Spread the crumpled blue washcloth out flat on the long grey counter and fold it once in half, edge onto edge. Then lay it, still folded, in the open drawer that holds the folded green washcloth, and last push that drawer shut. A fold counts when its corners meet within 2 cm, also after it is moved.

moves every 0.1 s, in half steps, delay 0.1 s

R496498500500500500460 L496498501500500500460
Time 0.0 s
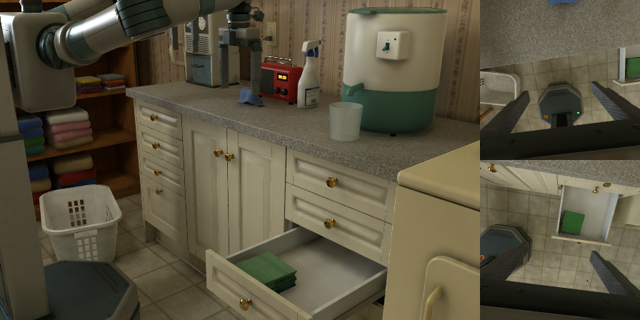C519 R498565585500600500562500421128e444510520 L448549708500600500562500422128e378495755

R500504511504500494460 L495500504501502497460
R506516526510502487460 L494504511501504493460
R512526540515502479464 L493506516501508491482
R514532550518504475500 L492506518502510488500
R515532554517502474500e517616495 L491506521502510488500
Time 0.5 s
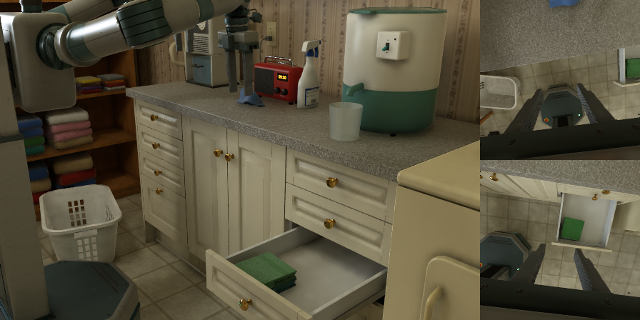C519 R500569590509599506561500421060e444518518 L447550710504600501559498419070e376495758

R518534560519502473500e530666510 L491508521501510487500
R519536563522502469500e529694523 L490510523501510487500
R521540569525504466500e518688529 L492512527503512486500
R520540572524506464500e505658528 L492512527502512484500
R521544584529506458500e492646529 L487512533503516481500
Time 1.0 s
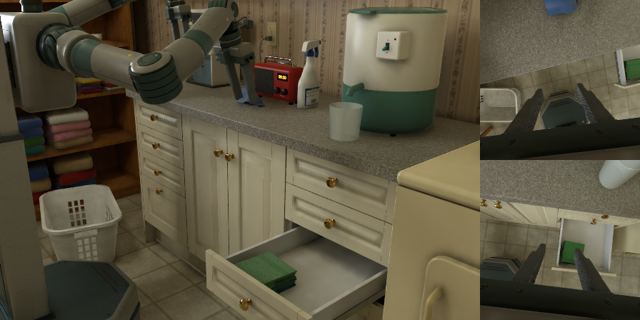C519 R504577603529593520559499419060e449551522 L446552715513599502553495415070e370497765

R525546611536506449500e484650535 L486514540504518477500
R522542629536508451500e491638547 L485518547505522474500
R511534636527510461500e516602567 L486520546504522473500
R502524633516512476500e544574592 L486518545504522473500
R494516636509512485500e563570624 L486518545502522473500
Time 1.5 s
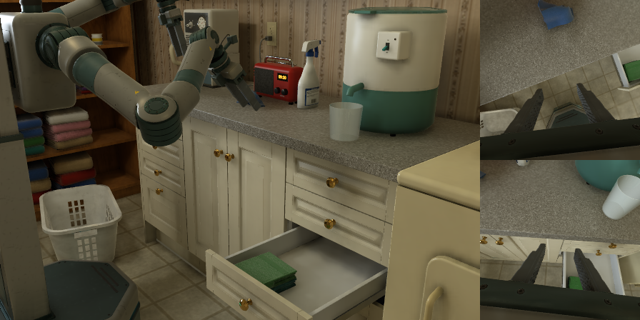C519 R508585626555576534553499415060e450574532 L444556723530595502539489409070e359502776

R488510641504512490500 L484518545504522473500
R484504649504512490500 L485520547504522473500
R480500655504512490500 L483520548505524470500
R480498659504514490500 L483520550505524470500
R480500659504514490500 L482518551504526468500
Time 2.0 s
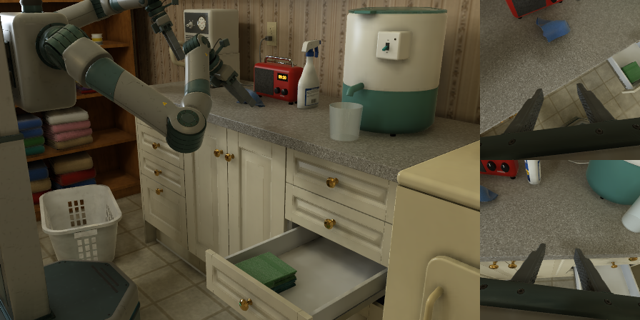C519 R506588655563571531546499411060e462588565 L442560732548588498522486403070e344511787

R480498659504514490500 L482518551505526470500
R478500660504514490500 L481518549505526470500
R478500660504514490500 L481518549505524470500
R480500659504514490500 L481518549504524468500
R479500657504514490500e487500667 L481518549504524468500e399560528
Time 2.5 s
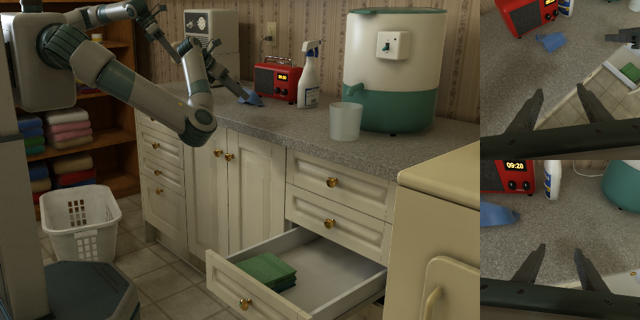C519 R503588687570566526536498407060e465594602 L439564742564576491502487401070e326524796

R479500657504514490500e481492661 L481518549504526468500
R479500657504514490500 L480518547504526468500
R481500656504514490500e456492658 L480518547504526468500
R481502656504514490500 L480518547504526468500
R481502656505514491500 L480518547504524468500
